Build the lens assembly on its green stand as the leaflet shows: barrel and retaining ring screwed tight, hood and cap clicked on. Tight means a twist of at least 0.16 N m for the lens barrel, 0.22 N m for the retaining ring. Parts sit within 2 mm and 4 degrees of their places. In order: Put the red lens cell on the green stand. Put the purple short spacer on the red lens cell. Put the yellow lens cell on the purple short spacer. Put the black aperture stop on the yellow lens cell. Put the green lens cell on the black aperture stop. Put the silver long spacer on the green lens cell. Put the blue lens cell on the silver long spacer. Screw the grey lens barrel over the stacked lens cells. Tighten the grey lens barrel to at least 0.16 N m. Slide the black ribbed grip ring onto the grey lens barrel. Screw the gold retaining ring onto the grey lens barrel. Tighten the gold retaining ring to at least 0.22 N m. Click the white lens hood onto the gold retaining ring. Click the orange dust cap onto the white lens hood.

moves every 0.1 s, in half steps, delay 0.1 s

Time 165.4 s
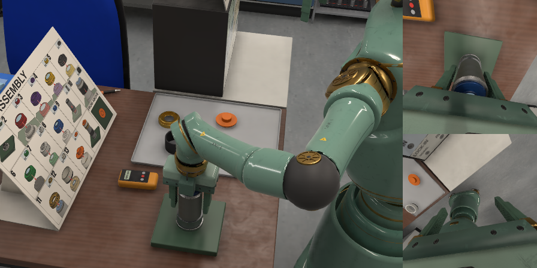C542 R586694594499600500555500583110e632653648 L504740455499600500600501508062e551663405

L502500500500392500500
L502498498500392500500e500498500
L500498498500392500500
L500498500500396500500
L502500500500410500500
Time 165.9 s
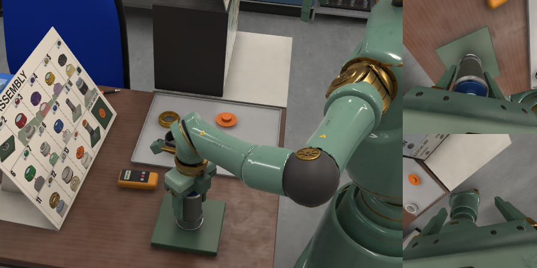C542 R586694594499600500555500583110e632653648 L504740455500600499547501588062e551661406

L502500500502430500500
L500498500502456500500
L500498500500478500500
L500500500500492500500
hold
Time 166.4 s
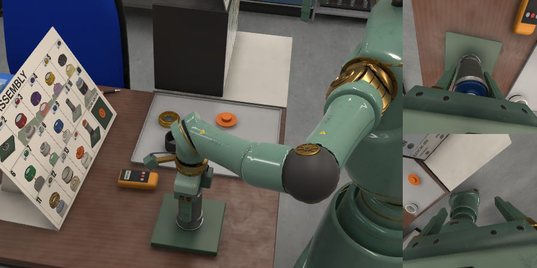C542 R586694594499600500555500583110e632653648 L504740455500600500520500598062e551660406

L500498500500500500500
L502498500
hold
L500500498500500500496
L500500500
hold
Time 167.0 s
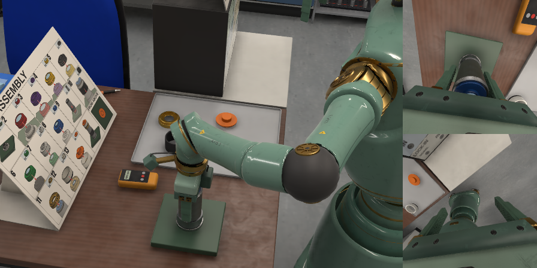C542 R586694594499600500555500583110e632653648 L504740455500600500520500598058e551660406

L500498500500500500496
hold
L502498500500500500496
hold
L502498500500500500496
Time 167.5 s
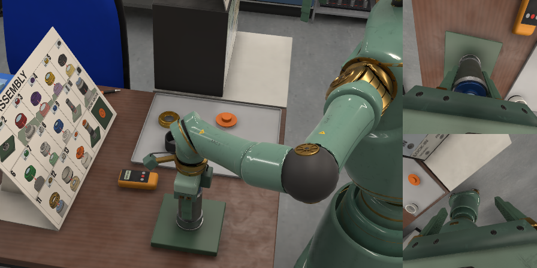C542 R586694594499600500555500583110e632653648 L504740455500600499519501598052e551660406

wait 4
L502500500500504500500
L502502500500510500500
L502502500500518500500
L502504500500524500500
L502504500500528500500
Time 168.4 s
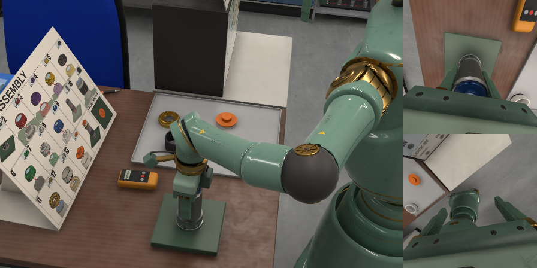C542 R586694594499600500555500583110e632653648 L504740455500600499529501596052e550660406

L502504500500530500500
L502502500500530500500
L502502500500530500500
L502504500500530500500
L500504498500530500500
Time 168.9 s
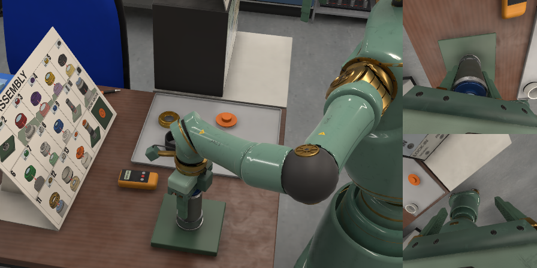C542 R586694594499600500555500583110e632653648 L504740455500600499554501584052e550660406

L500502498500530500500
L500502500500528500500
L500504500500528500500
L500504500500530500500
L500502498500530500500
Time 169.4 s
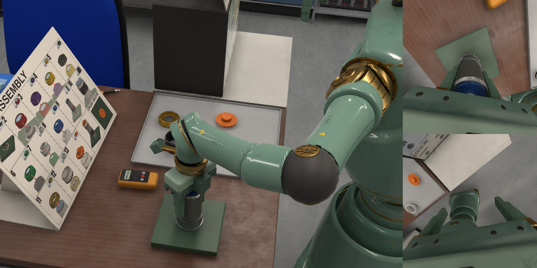C542 R586694594499600500555500583110e632653648 L504740455500600499576501565052e550661406

L500502498500530500500
L500504498500530500500
L500504498500530500500
L500504500500528500500
L500502500500528500500
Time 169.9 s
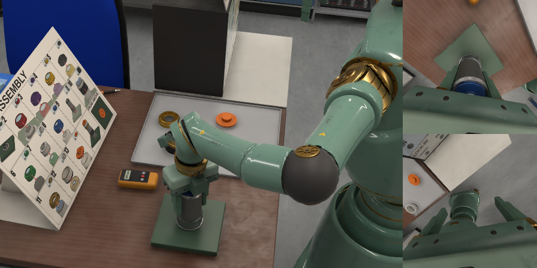C542 R586694594499600500555500583110e632653648 L504740455499600500590501544052e551661406

L500504498500530500500
L500504498500530500500
L500502498500530500500
L500502498500530500500
L500504498500528500500
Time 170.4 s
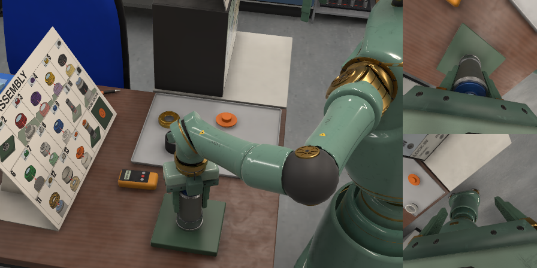C542 R586694594499600500555500583110e632653648 L504740455499600500599501515052e551661406

L500504498500528500500
L500504498500530500500
L500502498500530500500
L500502498500530500500
L500504498500530500500
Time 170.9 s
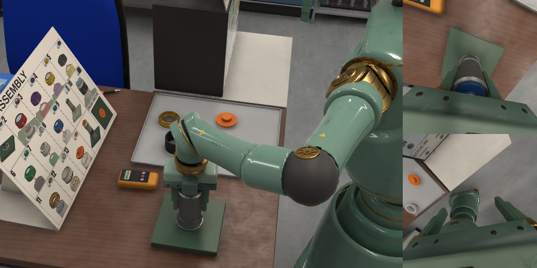C542 R586694594499600500555500583110e632653648 L504740455499600500600501491052e551661406

L500504498500530500500
L500504498500528500500
L500504498500528500500
L500502498500530500500
L500504498500530500500
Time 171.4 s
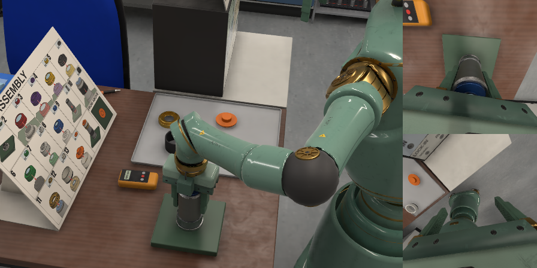C542 R586694594499600500555500583110e632653648 L503740455499600500593501464052e551662406

L500504498500530500500
L500504498500530500500
L500502500500530500500
L500502500500530500500
L500504500500528500500
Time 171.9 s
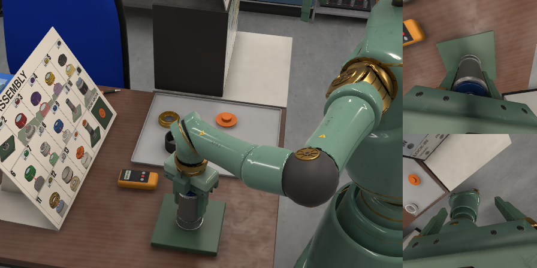C542 R586694594499600500555500583110e632653648 L503740455499600500578501437052e551662405

L500504498500528500500
L500502498500530500500
L500502500500530500500
L500504500500530500500
L500504500500530500500
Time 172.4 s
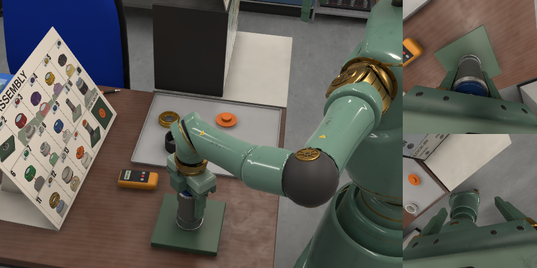C542 R586694594499600500555500583110e632653648 L503740455499600500558501419052e551662405

L500502500500528500500
L500502500500528500500
L500504500500530500500
L500504500500530500500
L500504500500530500500
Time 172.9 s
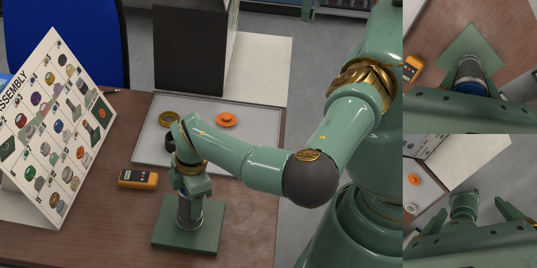C542 R586694594499600500555500583110e632653648 L503740455500600501534501406052e551662405

L500502500500530500500
L500504500500528500500
L500504500500528500500
L500502500500530500500
L500502500500526500500
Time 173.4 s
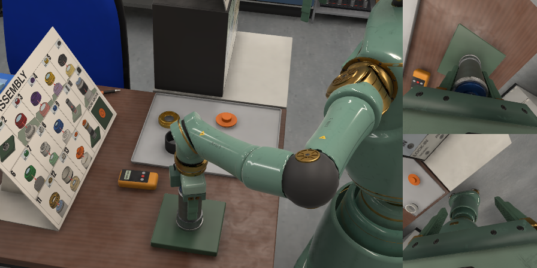C542 R586694594499600500555500583110e632653648 L503740455500600501511501401052e551663405

L500500500500490500500
hold
hold
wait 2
L500500500500502500500
hold
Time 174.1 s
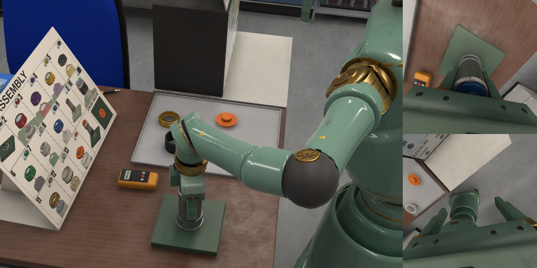C542 R586694594499600500555500583110e632653648 L503740455500600501512501401052e551662405

L500500500500504500500
hold
hold
L500498500500502500500
L500498500500504500500
hold
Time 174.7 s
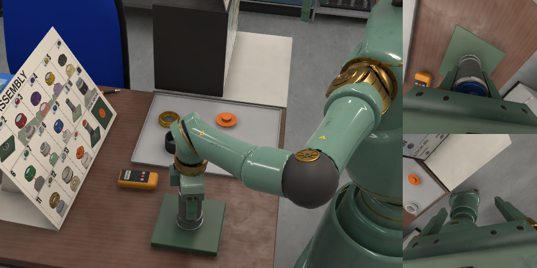C542 R586694594499600500555500583110e632653648 L503740455500600501509501400052e551662405

hold
L500500500500504500500
L500500500500506500500
hold
hold
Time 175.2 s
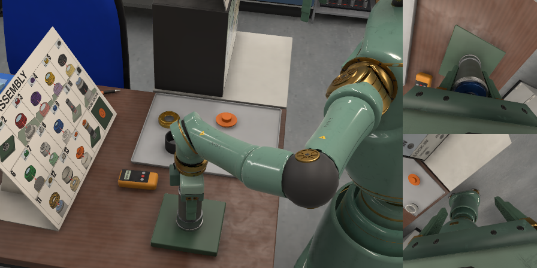C542 R586694594499600500555500583110e632653648 L503740455500600501507501400052e551662405

L500500500500504500500
L500500500500506500500
hold
hold
L500500500500504500500
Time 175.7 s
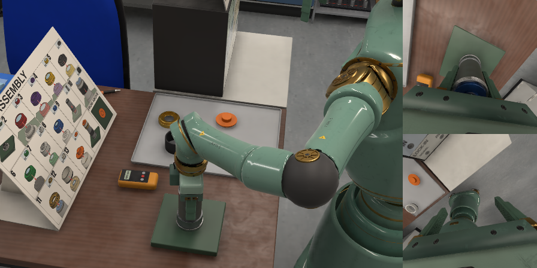C542 R586694594499600500555500583110e632653648 L503740455500600501505501400052e551662405

hold
L500500500500504500500
hold
hold
L500500500500504500500
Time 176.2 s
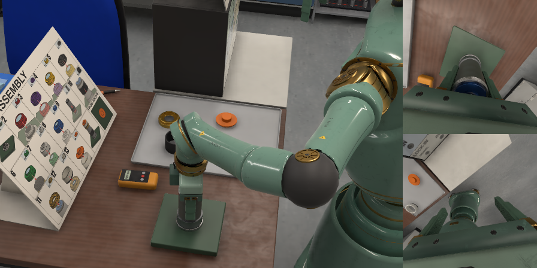C542 R586694594499600500555500583110e632653648 L503740455500600501503501400052e551662405

hold
L500500500500504500500
hold
hold
L500500500500504500500
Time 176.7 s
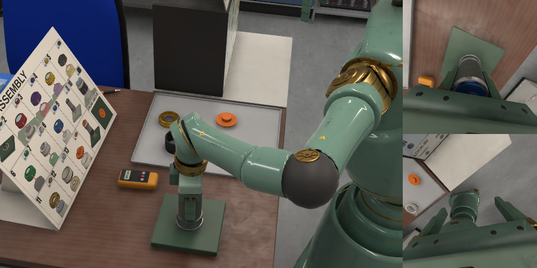C542 R586694594499600500555500583110e632653648 L503740455500600501501501400052e551662405

L500500500500506500500
hold
hold
hold
hold
L500500500500502500520
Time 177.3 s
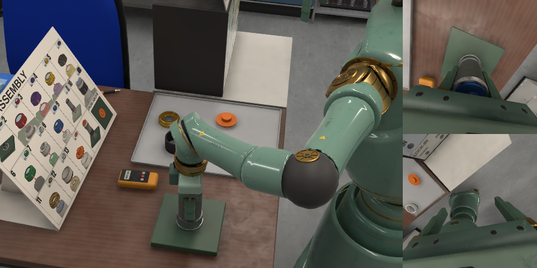C542 R586694594499600500555500583110e632653648 L503740455500600501498501400052e551662405

hold
hold
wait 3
L500490498
L500478498
L502458498500494500500
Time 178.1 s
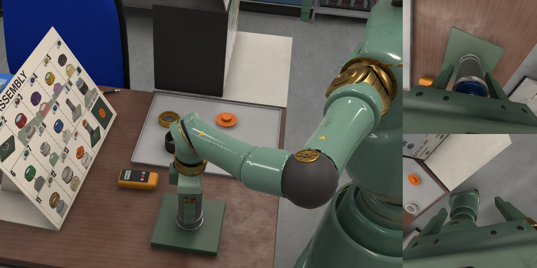C542 R586694594499600500555500583110e632653648 L503739455500600501498501400072e551662405

L502438498500486500500
L500422498500476500500
L502414502500470500500
L498422518500466500500e495496503
L494436536500466500500e473512510
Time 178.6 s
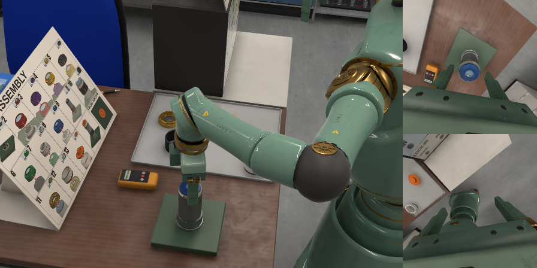C542 R586694594499600500555500583110e632653648 L503718456499600501520501402072e554657405

L491466559500466498500e446528523
L489494579500466498500e423568532
L487508589500466498500
L484510591500464500500
L484510591500464500500
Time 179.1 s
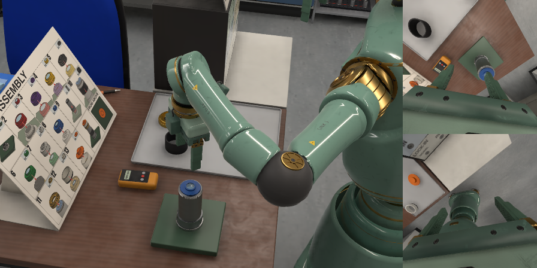C542 R586694594499600500555500583110e632653648 L500715476500600501551500414072e535679416

L484506593500466502500e431548579
L484506591500468502500e440508575
L485506587500466500500e450500569
L487508587502466500500e455502572
L487510587502466500500
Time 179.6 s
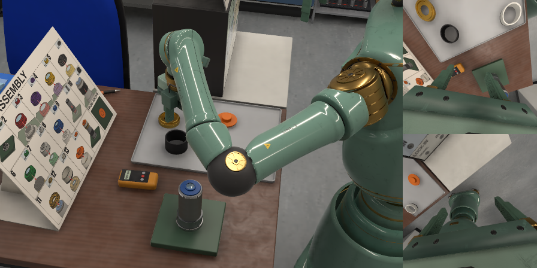C542 R586694594499600500555500583110e632652648 L496717501500600500575500434072e519686437

L487520585500466500500
L489536577500466500500
L493558558502474502500
L498574538502484502500
L500574520
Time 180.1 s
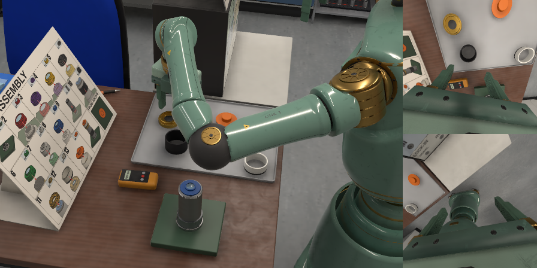C542 R586694594499600500555500583110e632653648 L494729519499600499590500455072e514693453

L501566506e514552503
L502550500502500500500
L502530500
L500512500
L502504498
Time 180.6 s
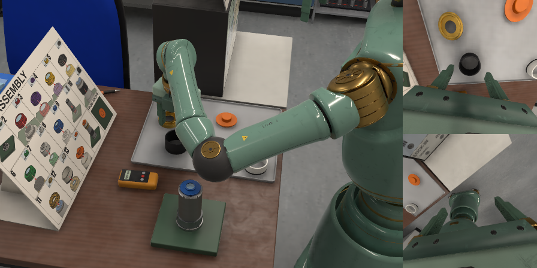C542 R586694594499600500555500583110e632653648 L494740520499600500590501456072e516701453

hold
hold
hold
L500498500e495478495
Le490456490
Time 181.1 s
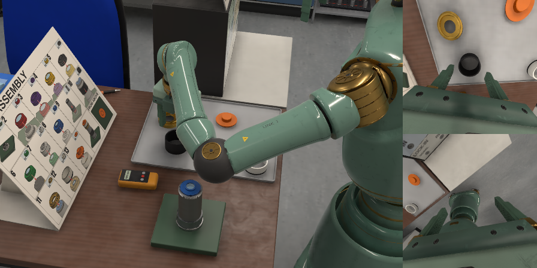C542 R586694594499600500555500583110e632653648 L494740520499600500590501456072e516699453

Le488448489
Le488448489
Le489448494
Le493450496
Le494450499
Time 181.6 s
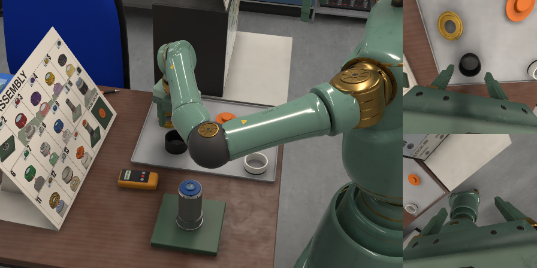C542 R586694594499600500555500583110e632653648 L494740520499600500590501456072e513685451

Le496448501
Le495450503
Le497450503
Le499450506
Le500446510
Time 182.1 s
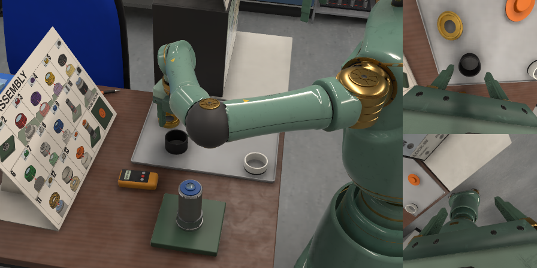C542 R586694594499600500555500583110e632652648 L494740520499600500590501456072e512671452

Le499456512
hold
hold
hold
hold
L500500498
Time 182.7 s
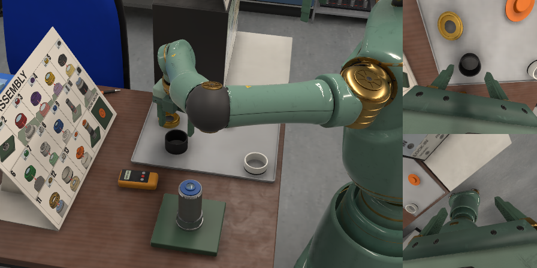C542 R586694594499600500555500583110e632653648 L494740520499600500590501456072e512666453

L500508498
L502516498
L502528498
L500536498
L502536498
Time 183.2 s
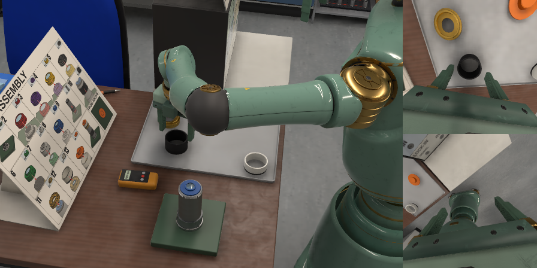C542 R586694594499600500555500583110e632653648 L494747520499600500590501456072e512669454

L502528500
L502518500
L500510500
hold
L502500500
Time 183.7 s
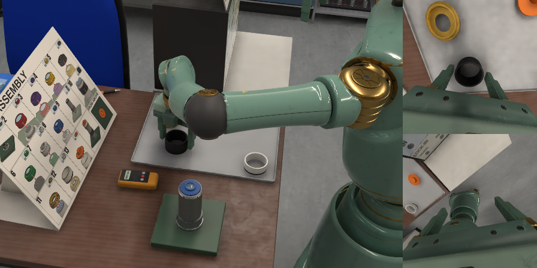C542 R586694594499600500555500583110e632653648 L494751520499600500590501456072e511671454

hold
hold
L498500500
L498500500500500500496
hold
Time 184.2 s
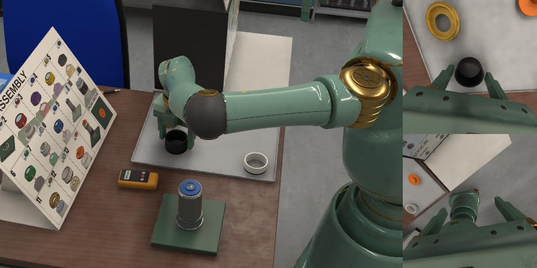C542 R586694594499600500555500583110e632653648 L494751520499600500590501456068e511671455

L500498500500500500496
hold
L500498500500500500496
hold
L502498500500500500496
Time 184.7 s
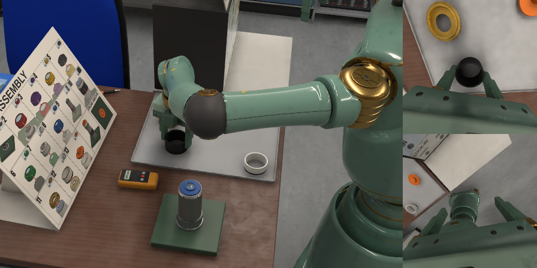C542 R586694594499600500555500583110e632653648 L494751520499600500590501456060e511671455

hold
L500498498500500500496
hold
hold
L502500500
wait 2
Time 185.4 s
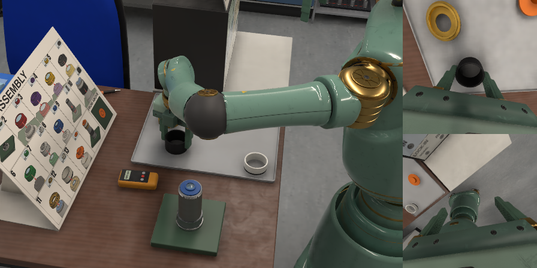C542 R586694594499600500555500583110e632653648 L494751520499600500590501456059e511671455

hold
L500488500
L500476500
L502458500e503472497
L504442501
L502426500
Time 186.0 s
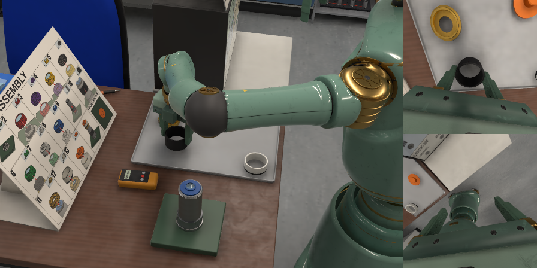C542 R586694594499600500555500583110e632652648 L494745520499600500590501456059e512666454

L500416498500498500500
L499412496500494500500
L499410494498488498500
L502414480498486500500
L506420464500484500500
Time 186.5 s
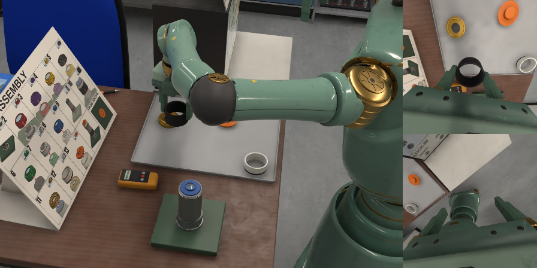C542 R586694594499600500555500583110e632652648 L494722519499600500592501462059e515656449

L510434447500482500500
L511448433498482500500
L513468421498484498500
L515484415498484498500
L515496413498482500500
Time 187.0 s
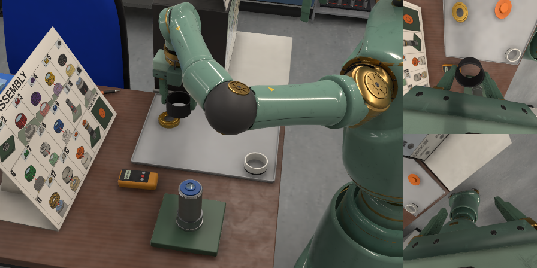C542 R586694594499600500555500583110e632653648 L497708500499600500597501478059e523656432

L515502413498482500500
L517502412498482498500
L518500408498482498500
L516498407498482500500
L516500409498484500500
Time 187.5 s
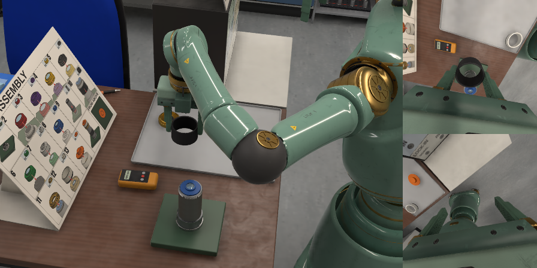C542 R586694594499600500555500583110e632653648 L501707475499600501600501494059e536669414

L513502411498484500500
L512506417498484500500
L509520430e545536473
L507532448e540520478
L504530470
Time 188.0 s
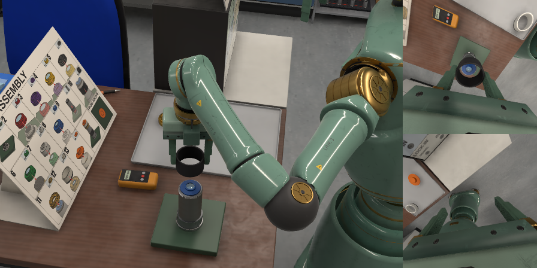C542 R586694594499600500555500583110e632653648 L503711457499600500600501504059e549681405

L500522490
L500512498
hold
hold
hold
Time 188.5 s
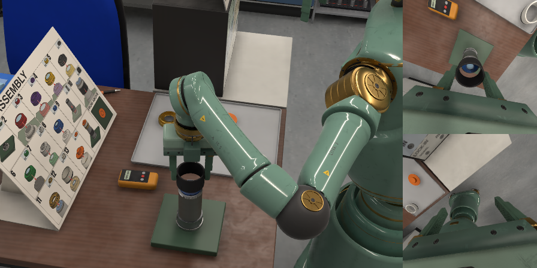C542 R586694594499600500555500583110e632653648 L504715454499600500600501504059e551682405

L502504500
L502508500
L502510500
L502512500500498500500
L502510498
L502506498
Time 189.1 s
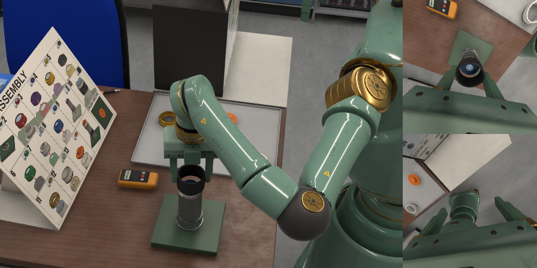C542 R586694594499600500555500583110e632653648 L504718454499600500600501505059e552683404

hold
hold
hold
L500500500
L500502500
L500502500
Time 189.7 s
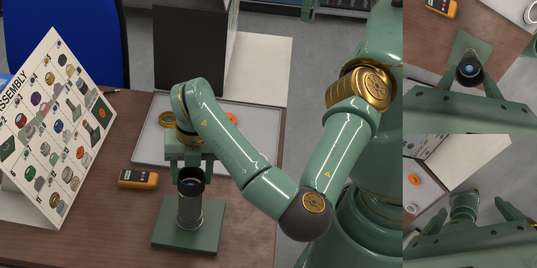C542 R586694594499600500555500583110e632653648 L504719454499600500600501505059e552683404

L500502500
L500504500
L500504498
L500504498
L502504500
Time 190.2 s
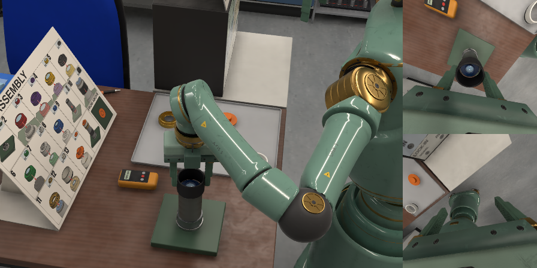C542 R586694594499600500555500583110e632653648 L504720454499600500600501505059e552684404

L502504500
L502504498
L502504498
L502508500
L502510500
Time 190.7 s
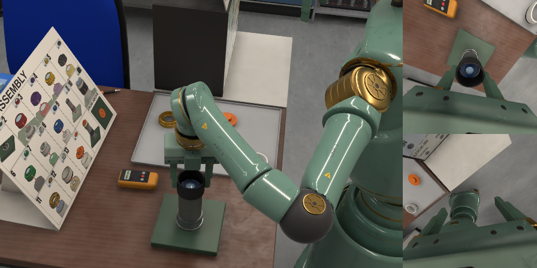C542 R586694594499600500555500583110e632653648 L504722454499600500600501505059e553684404

L502510500
L502510498
L502510498
L502510500
L502512500
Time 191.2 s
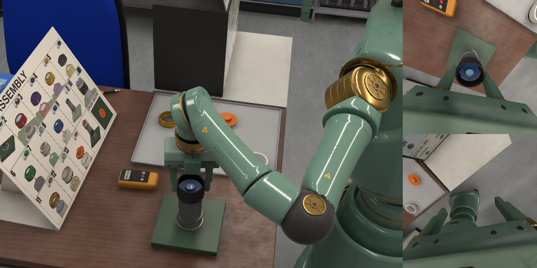C542 R586694594499600500555500583110e632653648 L504724454499600500600501505059e553685404

L502512500
L502510500
L502510500
L502510500
L502510500
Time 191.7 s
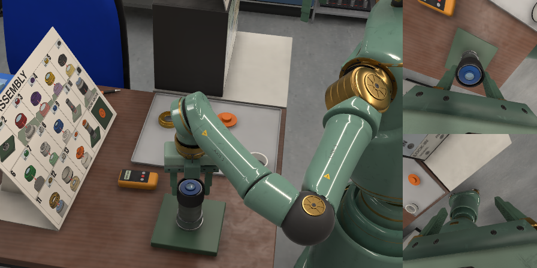C542 R586694594499600500555500583110e632653648 L504728455499600499600501505059e553685404

L502510498
L502510498
L502508498
L502508498
L502510498
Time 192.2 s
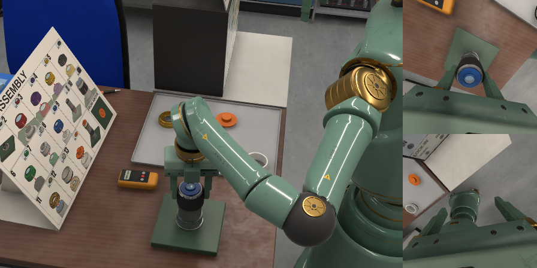C542 R586694594499600500555500583110e632653648 L504731454499600500600501505059e554686404

L502512498
L502510498
L502510498
L502512498e504510499
L502512498
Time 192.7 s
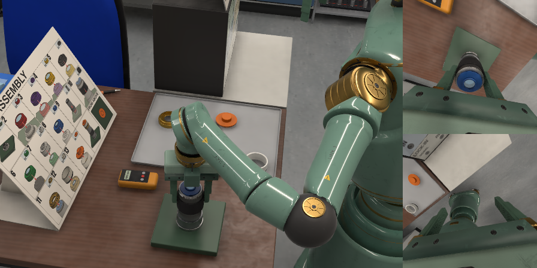C542 R586694594499600500555500583110e632653648 L504734454499600500600501505059e555687404

L502510498
L502510498
L502512500
L502512500
L502512498e500490498
